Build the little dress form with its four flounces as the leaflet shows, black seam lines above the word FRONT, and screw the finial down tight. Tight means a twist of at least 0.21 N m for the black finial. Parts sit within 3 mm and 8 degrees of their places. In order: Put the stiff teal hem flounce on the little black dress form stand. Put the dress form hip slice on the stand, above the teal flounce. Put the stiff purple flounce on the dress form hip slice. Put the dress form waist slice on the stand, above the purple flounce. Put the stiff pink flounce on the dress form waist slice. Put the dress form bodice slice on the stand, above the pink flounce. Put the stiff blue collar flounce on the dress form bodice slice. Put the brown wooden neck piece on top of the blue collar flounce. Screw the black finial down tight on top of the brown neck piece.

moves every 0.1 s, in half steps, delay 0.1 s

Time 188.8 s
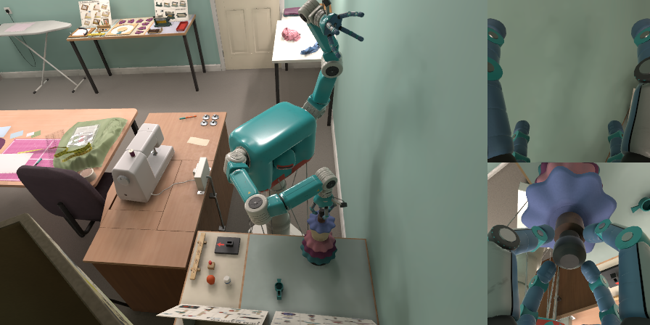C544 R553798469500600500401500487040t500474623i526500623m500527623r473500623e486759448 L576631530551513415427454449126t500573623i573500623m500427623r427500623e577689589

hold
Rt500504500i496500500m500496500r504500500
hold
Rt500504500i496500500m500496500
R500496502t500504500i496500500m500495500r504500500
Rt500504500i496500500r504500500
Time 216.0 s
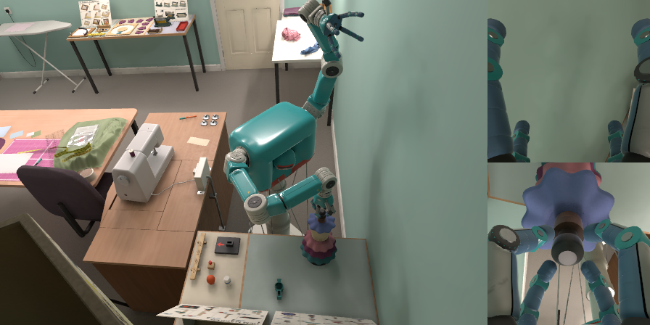C544 R553798469500600500416500554039t500474623i527500623m500527623r474500623e485759448 L577631530551513415427454449126t500573623i573500623m500427623r427500623e577689589

R500496502500396500500e500500500
R498494502500434500500
R498494500
R498496500500496500500
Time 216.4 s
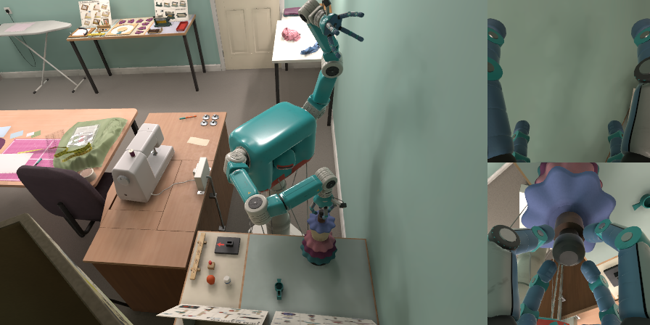C544 R553798469500600500401500488039t500474623i527500623m500527623r474500623e486759448 L576631530551513415427454449126t500573623i573500623m500427623r427500623e577689589

hold
hold
Rt500503500i496500500m500496500r505500500
Rt500504500i495500500r506500500
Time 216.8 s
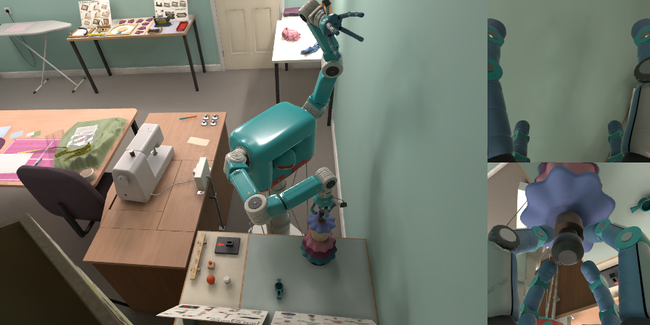C544 R553798469500600500401500486039t500474623i527500623m500527623r474500623e486759448 L577631530551513415427454449126t500573623i573500623m500427623r427500623e577689589

R500496502t500504500i495500500m500495500r506500500
Rt500504500i495500500m500495500r506500500
Rt500504500i495500500m500495500r506500500
Rt500504500i495500500m500495500r501500499
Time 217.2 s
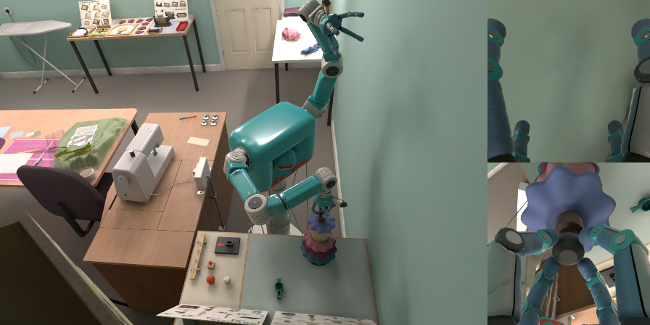C544 R553798469500600500401500486029t500479623i521500623m500521623r480500624e486759448 L577631530551513415427454449126t500573623i573500623m500427623r427500623e577689589

R498498502t500499500i499500500m500495500
R498502502t500504498i492500497m500493497r510500496
R500504502t500513493i480500489m500482490r523500489
R500506500t500521488i470500481m500473482r531500481
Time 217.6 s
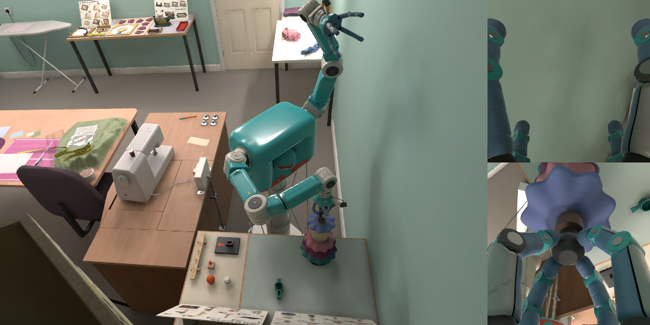C544 R553798469500600500401500486025t500480623i519500623m500518623r481500623e486759448 L576631530551513415427454449126t500573623i573500623m500427623r427500623e577689589

R500508500t500524486i466500476m500469478r534500476
Rt500523487i467500477r533500477
Rm500470479
hold
hold
